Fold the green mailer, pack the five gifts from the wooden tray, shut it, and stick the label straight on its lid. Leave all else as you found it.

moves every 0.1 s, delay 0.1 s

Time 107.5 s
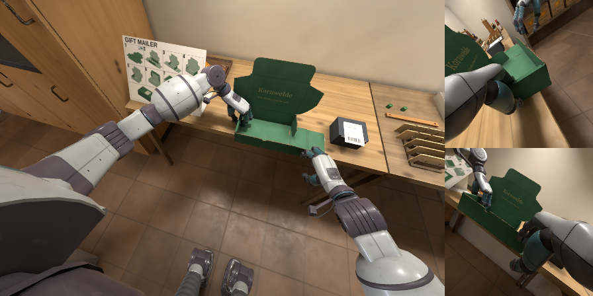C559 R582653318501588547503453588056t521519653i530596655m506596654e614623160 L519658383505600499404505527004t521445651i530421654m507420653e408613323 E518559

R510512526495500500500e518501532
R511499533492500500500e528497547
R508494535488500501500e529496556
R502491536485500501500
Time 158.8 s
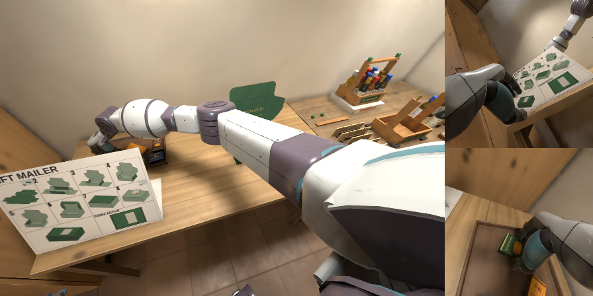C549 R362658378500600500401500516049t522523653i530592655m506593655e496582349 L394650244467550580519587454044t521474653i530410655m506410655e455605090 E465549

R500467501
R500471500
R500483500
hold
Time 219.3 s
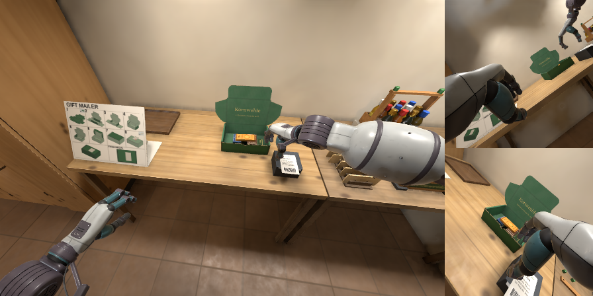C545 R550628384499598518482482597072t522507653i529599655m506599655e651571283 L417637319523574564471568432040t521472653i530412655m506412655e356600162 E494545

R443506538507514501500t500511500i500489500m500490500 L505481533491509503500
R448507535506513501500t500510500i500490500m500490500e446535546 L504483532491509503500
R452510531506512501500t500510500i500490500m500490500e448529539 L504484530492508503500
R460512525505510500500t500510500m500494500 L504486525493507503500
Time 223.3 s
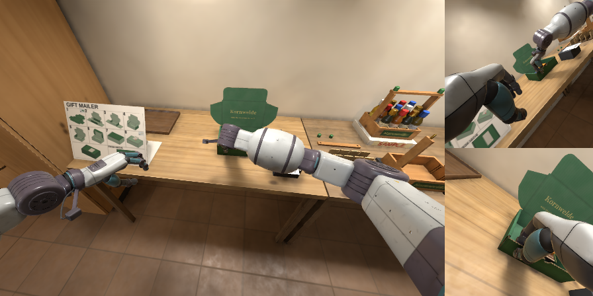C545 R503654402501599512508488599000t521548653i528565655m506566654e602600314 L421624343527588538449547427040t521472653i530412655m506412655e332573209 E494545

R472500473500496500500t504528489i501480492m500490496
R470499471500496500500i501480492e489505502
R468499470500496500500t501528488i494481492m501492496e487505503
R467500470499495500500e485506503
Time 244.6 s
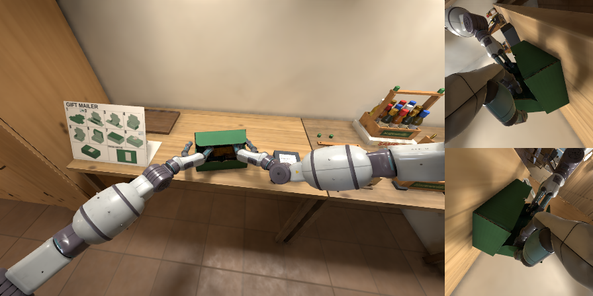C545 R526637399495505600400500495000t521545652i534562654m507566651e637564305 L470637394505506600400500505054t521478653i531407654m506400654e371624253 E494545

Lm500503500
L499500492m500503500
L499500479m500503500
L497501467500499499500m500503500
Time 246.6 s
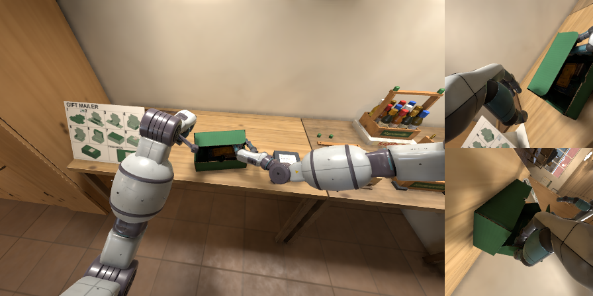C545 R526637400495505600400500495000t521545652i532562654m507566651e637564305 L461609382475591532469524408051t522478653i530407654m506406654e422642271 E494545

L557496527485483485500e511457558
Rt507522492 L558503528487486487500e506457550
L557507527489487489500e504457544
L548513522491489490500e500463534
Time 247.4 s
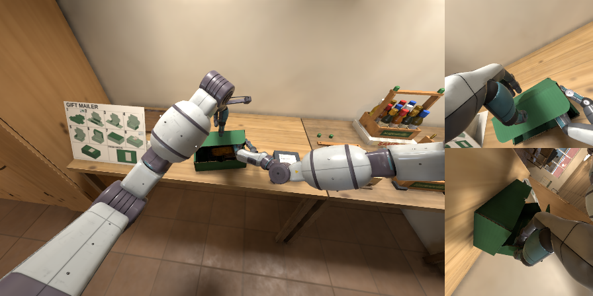C545 R526637399495505600400500495000t521546652i532563654m507566651e636564305 L498616397499600495509495401051t522478653i530407654m506406654e422612305 E494545

L500514499e487500497
hold
hold
hold
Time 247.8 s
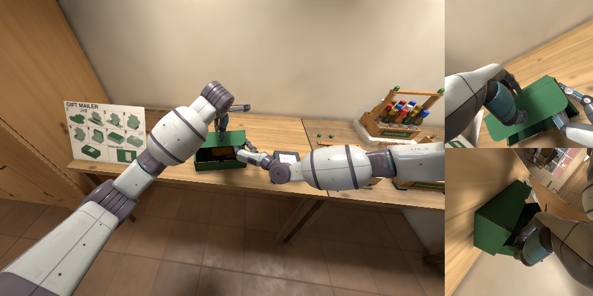C545 R526637399495505600400500495000t522546652i532563654m507566651e637564305 L498620396500600496509496401051t521478653i530407654m506406654e419611305 E494545

Rt506518493i497482491m500499499
Rt502508498i498493497
Rt500499500i501500500m500501500
Ri502501500
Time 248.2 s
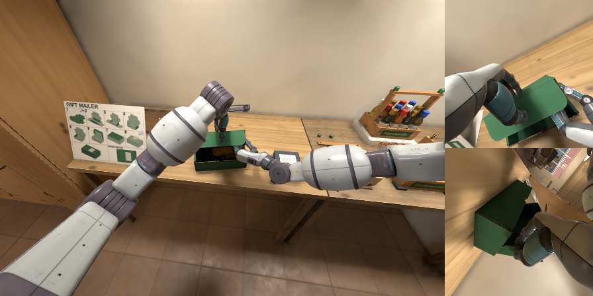C545 R526637399495505600400500495000t521545653i530563654m507566650e637564305 L498620396500600496509496400051t522478653i530407654m506406654e419612305 E494545

Rt501500500i501501500m500502501
Rt501500500 Lt499500500
Rt501498500i501502500m500503501
Rt501494500i501509501m500507501
Rt500490500i500517500m500512502
Rt500490500i499516500m499514502
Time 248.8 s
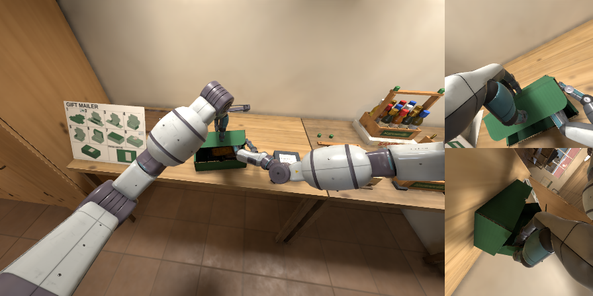C545 R526637399495505600400500495012t522539653i533570655m507572652e636564305 L498620396500600496509496400051t521478653i530407654m506406654e419612305 E494545

Rt500494501i498510500
Rt500498500m499504501
hold
Ri499500500
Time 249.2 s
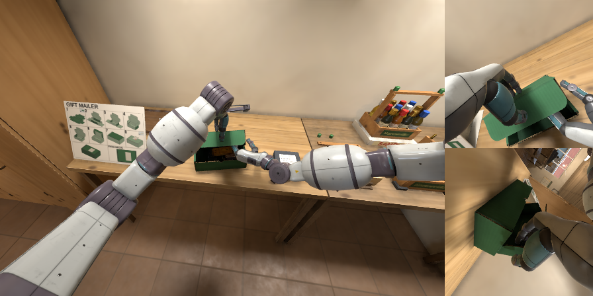C545 R526637399495505600400500495031t522532653i530583655m506584654e637564305 L498620396500600496509496400051t521478653i530407654m506406654e419612305 E494545

R500501498 Lt500500501
R501500489
R502499478e507498493
R506497470498500503500e513496487
R510496467496500506500e518496481 L500500500
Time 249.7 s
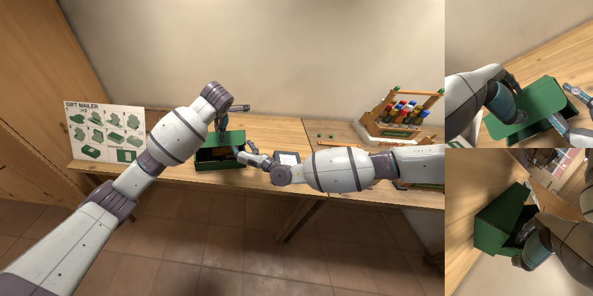C545 R526637393495506600400500495031t522532653i530583654m505584654e639563302 L498620396500600496509496400051t521478654i530407654m506406654e419612304 E494545

R522494471490499513500e526495470
R532491477485498521500e532491462 Lt500500499
R540489482481498526500e534488457
R541490483480498527500e530488458
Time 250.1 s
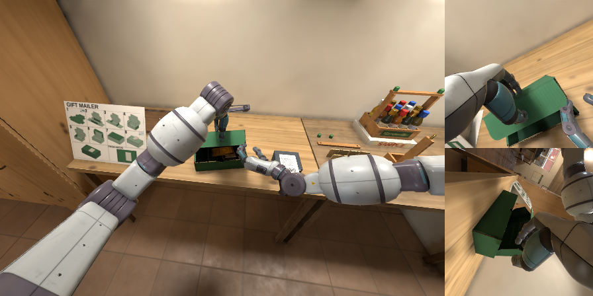C545 R536635382491520598403478495031t522532653i530583654m505584654e651560288 L498620396500600496509496400051t521478653i530407654m506406654e419612305 E494545

R537491486483499524500e525488463
R530493489486499519500
R518496494492499512500
hold
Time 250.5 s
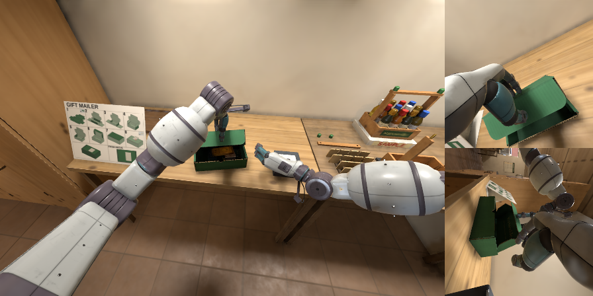C545 R549632376480537591414449502031t522532653i530583654m505584654e659556276 L498620396500600496509496400051t521478653i530407654m506406654e419612305 E494545

hold
R499501501500500500500 Lt501500500
hold
hold
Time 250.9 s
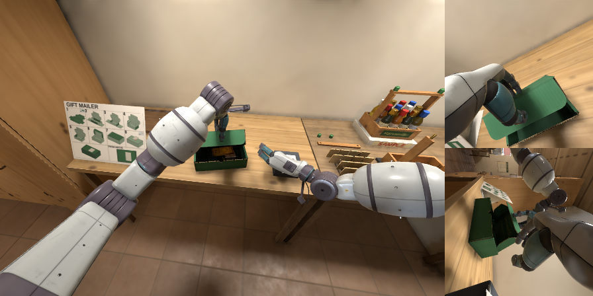C545 R549632376479537590415447502031t522532653i530583654m505584654e659556275 L498620396500600496509496400051t522478653i530407654m506406654e419612305 E494545

L498506496507501501500i499503500m500503500
L496511493514501501500t500498500i499501500m500501500
L496515489517500501500t500494500i500503500m500501500
L497513489518500501500t499493500m500501500
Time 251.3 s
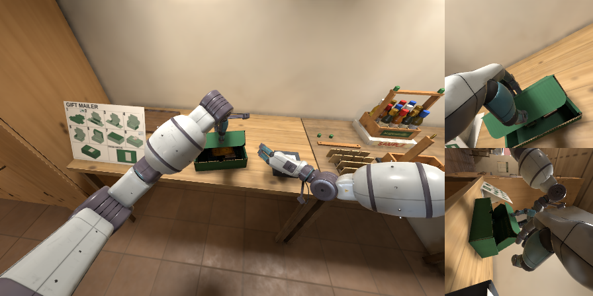C545 R549632376479537590415447502031t522532653i530583654m505584654e659556276 L497623395499599511508511401048t522476653i530408655m506407654e414617299 E494545

L500515489516500502500i500504500
L500516490515500502500i500505499m500503499
L500517490514500501500t499496499i500506499m500504499
L500518490514500501500m500503500
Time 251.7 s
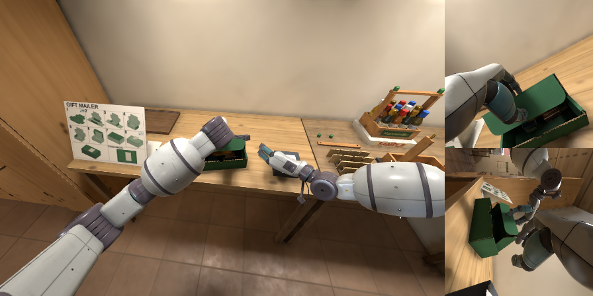C545 R549632376479537590415447502031t522532653i530583654m505584654e659556276 L497628391498595532508532405043t522474653i530410654m506409654e408624289 E494545

R500500500 L500518490515500501500e488514477
L500518490514500502500
L500513493509500501500
L500507498
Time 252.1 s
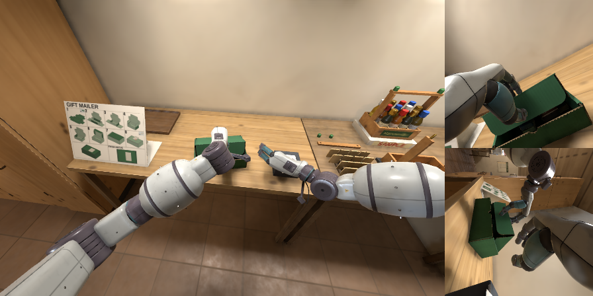C545 R549632376479537590415447502031t522532653i530583654m505584654e659556276 L497634388496588548507548413042t522473653i530411654m506410654e405629282 E494545

L499502500501500500500
Lt500496500
hold
L499504500501500500500
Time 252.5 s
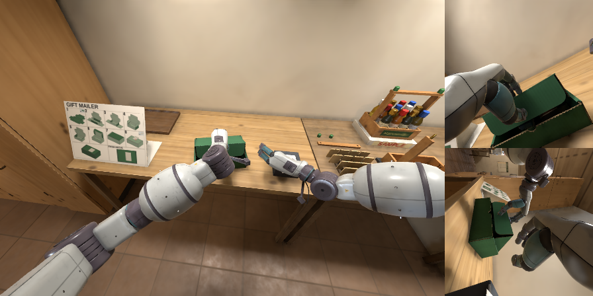C545 R549632376479537590415447502031t522532653i530583654m505584654e659556275 L497634388496587549507549413041t522472653i530411654m506410654e404629281 E494545

L499509497504501501500
L499510496t500498500i499502500
L499507497498500500500t499499500i499501500m499500500
L499502500493500499500t499500500
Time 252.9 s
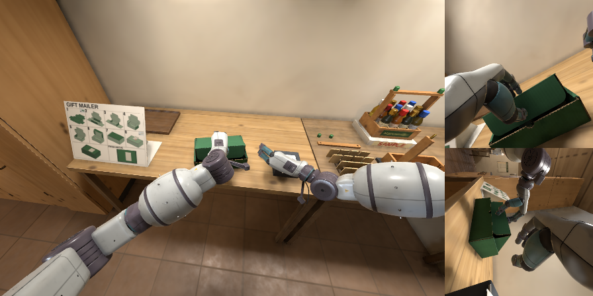C545 R549632376479537590415447502031t522532653i530583654m505584654e659556276 L497637387496586551506551414042t522473653i530411654m506410654e403630279 E494545

L499501501490500499500i500501500
L499501501490500499500m501500500
L500500500490499499500t500499500e504493511
L500499500490499499500
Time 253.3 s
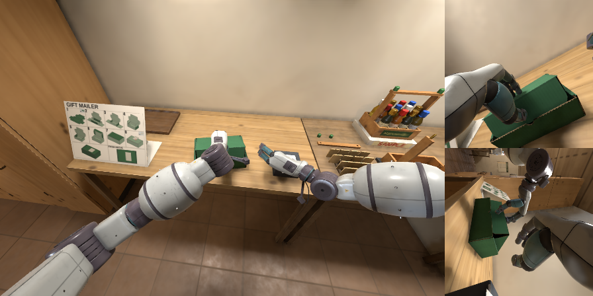C545 R549632376479537590415447502031t522532653i530583654m505584654e659556276 L497637386497592539507539408043t521474653i530411655m506409654e405629282 E494545

L500499501489500499500m500501500
L500501500489500499500t500501500i500499500
L500501500490500499500m499502500
L500502500490500499500
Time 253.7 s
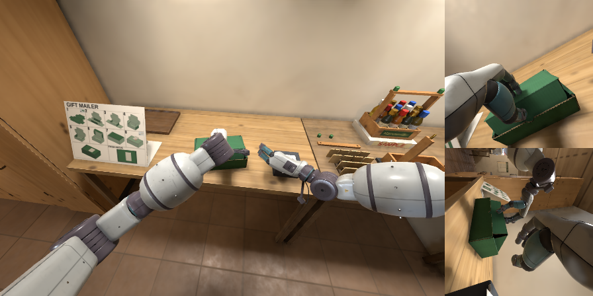C545 R549632376479537590415447502031t522532653i530583654m505584654e659556276 L497637386498597526508526404044t521473653i530410655m506408655e407626286 E494545

L500503500490500499500m500503500
L500504499490500499500i500501500m500504500
L500503500490500499500
L500506499490500499500
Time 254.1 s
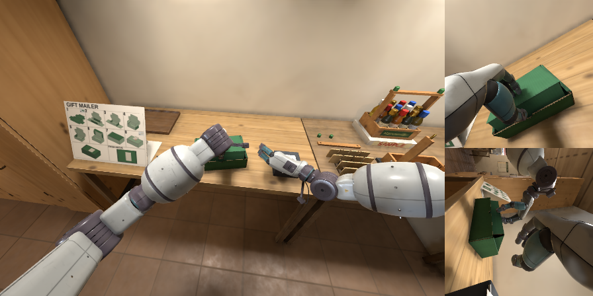C545 R549632376479537590415447502031t522532653i530583654m505584654e659556276 L497638385499599512507512401043t521474653i530410655m505409655e410625289 E494545

L501513498492500500500m500504499
L500518497494500500500e501501500
L500517497
L499512498m501500500
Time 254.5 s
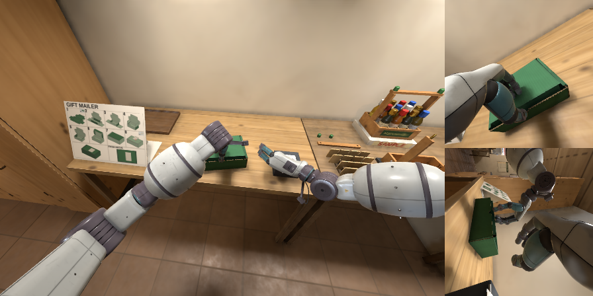C545 R549632376479537590415447502031t522532653i530583654m505584654e659556275 L497644384500600504507504400042t521474653i530410655m505413654e411625289 E494545

Lm500498500
L500494500
L500479501499500500500m500498500
L492468506501506499500
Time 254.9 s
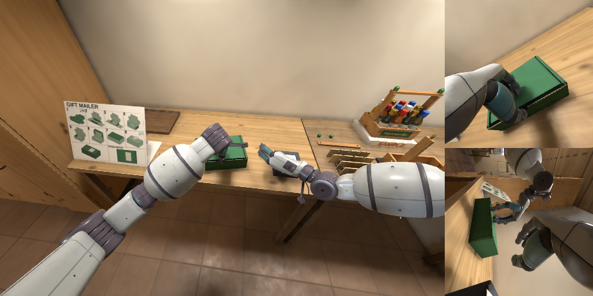C545 R549632376479537590415447502031t522532653i530583654m505584654e659556275 L497642384500600504507504400043t521474653i530411655m506411654e411625289 E494545

L477469513505515497500
L461481519508525496500e444482486
L451491525510531494500e434479478
L449498527511534493500
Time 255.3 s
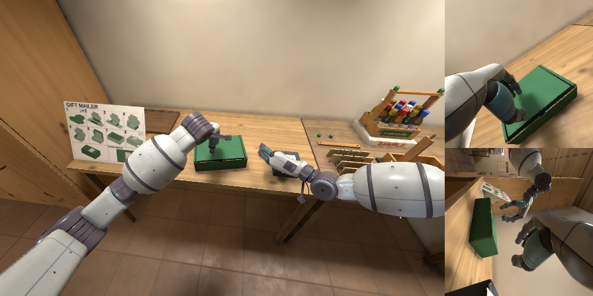C545 R549632376479537590415447502031t522532653i530583654m505584654e659556275 L487633390504599511483511402043t521474653i530411655m506410654e400620289 E494545

L450500526511533493500
L454499525511531493500
L459499523509527494500
L462500521508523494500
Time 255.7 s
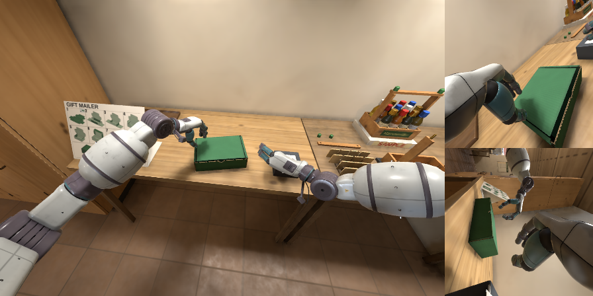C545 R549632376479537590415447502031t522532653i530583654m505584654e659556276 L468632401520596520441528424043t521474653i530411655m506410654e375607281 E494545

L465500519507522494500
L465501519507522495500
L471500517507519496500
L483501511504511497500
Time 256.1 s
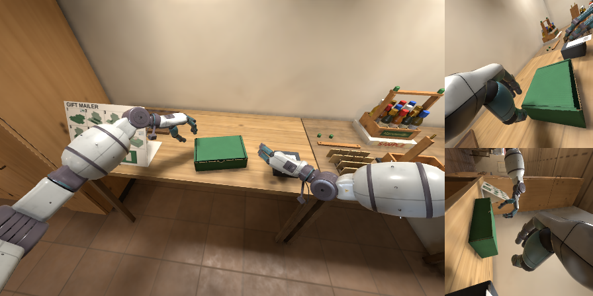C545 R550632376479537590415447502031t522532653i530583654m505584654e659556275 L455632409532592522424539448043t521474653i530411655m506410654e374604283 E494545

hold
hold
hold
hold
